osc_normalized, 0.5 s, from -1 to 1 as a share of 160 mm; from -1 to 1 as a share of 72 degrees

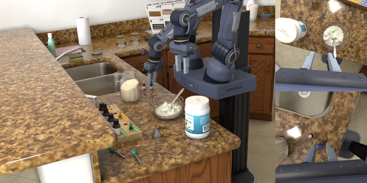R 370 -46 50, 8 -20 -98, -93 -36 0, 29. L 413 370 238, 0 1 -100, 17 -99 -1, 38. Base. Camera 1157 1656 732, -35 -86 -37, -91 40 -7

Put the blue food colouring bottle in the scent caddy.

[0.003, 0.012, -0.002, -0.128, -0.090, 0.350, 0.47, 0.000, -0.002, 0.001, 0.000, 0.000, 0.000, 0.30, 0.000, 0.000, 0.000]
